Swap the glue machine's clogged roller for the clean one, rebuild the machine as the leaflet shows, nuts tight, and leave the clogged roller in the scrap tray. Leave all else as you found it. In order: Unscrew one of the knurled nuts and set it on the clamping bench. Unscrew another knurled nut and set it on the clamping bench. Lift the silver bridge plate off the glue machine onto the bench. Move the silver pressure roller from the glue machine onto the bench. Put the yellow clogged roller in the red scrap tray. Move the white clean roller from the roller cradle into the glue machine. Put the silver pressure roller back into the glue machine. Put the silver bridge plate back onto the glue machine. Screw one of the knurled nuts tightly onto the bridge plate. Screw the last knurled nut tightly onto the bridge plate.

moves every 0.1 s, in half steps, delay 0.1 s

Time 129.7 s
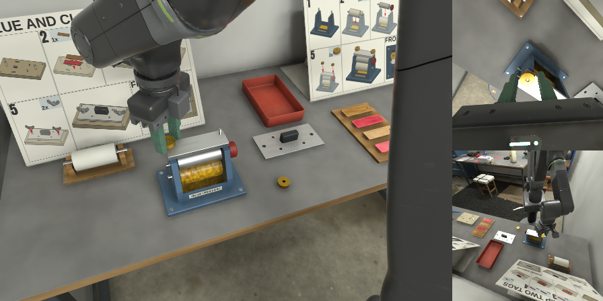C546 R472607351500600500547500588035e516491290

R503500500500500500465
hold
hold
hold
hold
hold
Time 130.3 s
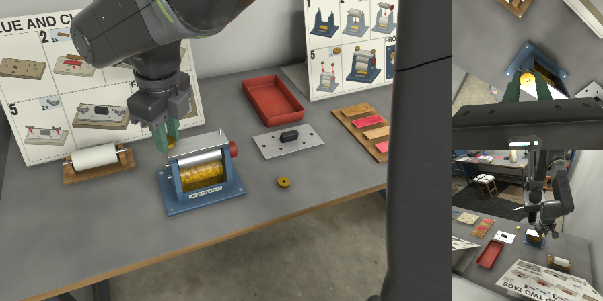C546 R472607351500600500547500588025e516491290

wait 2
R503500500500486500500
R503498500500470500500
R503498500502454501500
R503498500500438503500
R503498500500418500500
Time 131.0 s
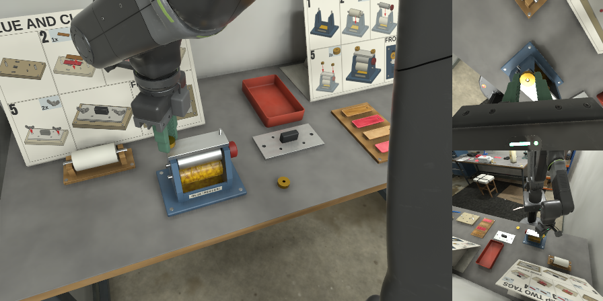C546 R472607351499600500516500599025e516491290

R503498500500404500500
R503498500500396500500
R503498500500394500500
R503500500500394500500
R503500500500394500500
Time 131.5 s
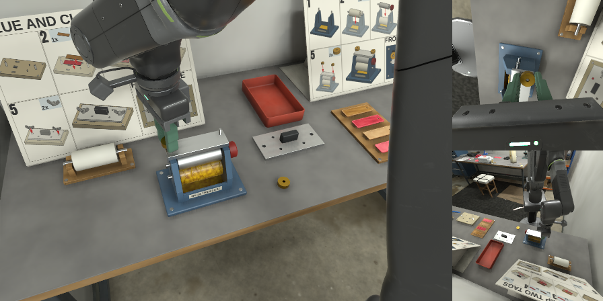C546 R472607351500600500429500570025e516491290

R503500500500394500500
R503500500500394500500
R503500500500394500500
R503500500499396502500
R503500500499396502500
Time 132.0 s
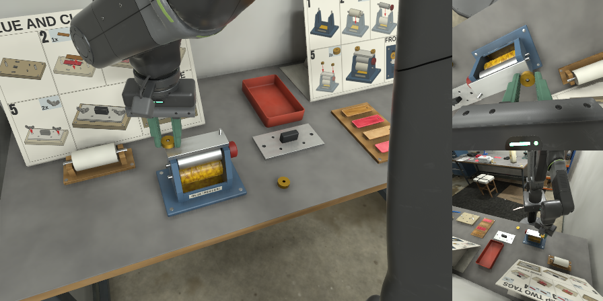C546 R472607351500600500402500479025e516491290

R503500500502394501500
R503500500502394501500
R503500500500394500500
R503500500500394500500
R503500500500394500500
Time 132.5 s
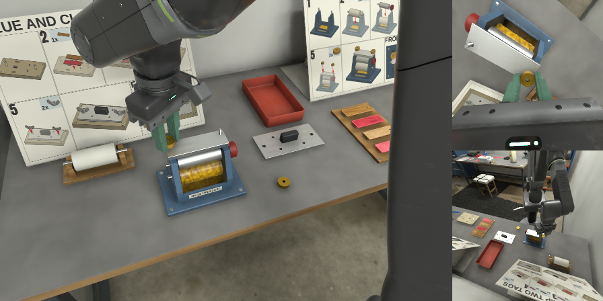C546 R472607351500600500464500407025e516491290

R503500500500394500500
R503500500500394500500
R503500500500394500500
R503500500500394500500
R503500500500394500500
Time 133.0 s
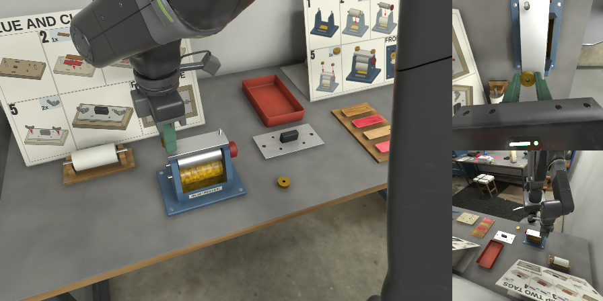C546 R472607351500600500558500419025e516491290

R503500500500394500500
R503500500500394500500
R503500500499394502500
R503500500499394502500
R503500500502398501500
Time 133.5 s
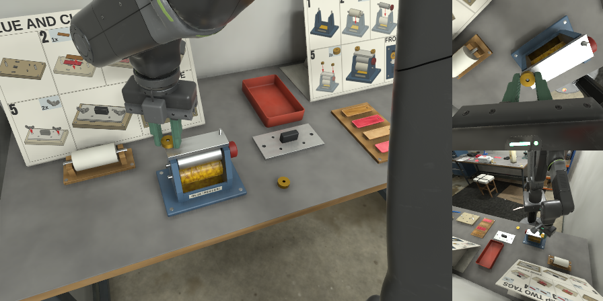C546 R472607351500600499600500504025e516491290

R503500500502412501500
R503500500502430501500
R503500500500460500500
hold
hold
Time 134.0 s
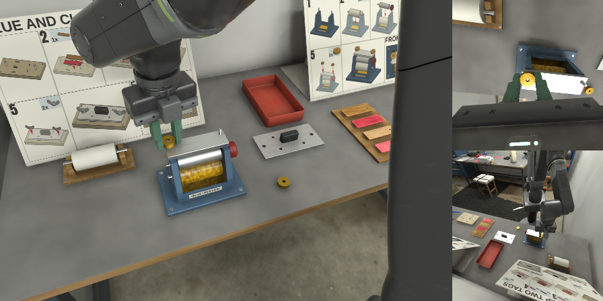C546 R472607351500600500585500553025e516491290

R503500500499500502514
R503500500499500502510
hold
hold
hold
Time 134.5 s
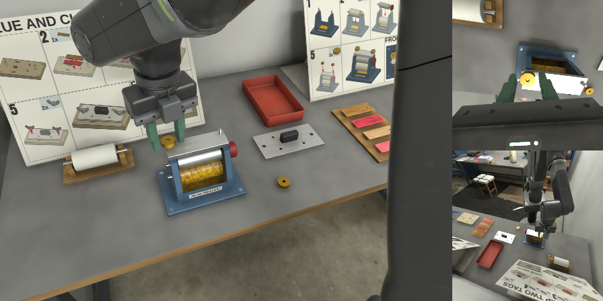C546 R472607351499600499585501553035e516491290

hold
R503500500500502500500
R503500500500514500500
R503500500500528500500
R503500500500544500500
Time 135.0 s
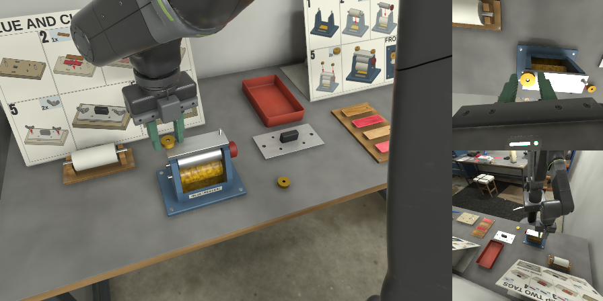C546 R472607351499600499590501544035e516491290

R503500500500560500500
R503500500500582500500
R503500500500598500500
R503500500500604500500
R503500500500604500500
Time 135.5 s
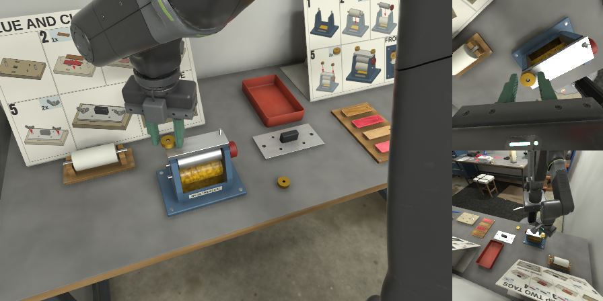C546 R472607351499600500595501468035e516491290

R504500498500606500500
R504500498500606500500
R503500500500606500500
R503502500500606500500
R503502500500606500500
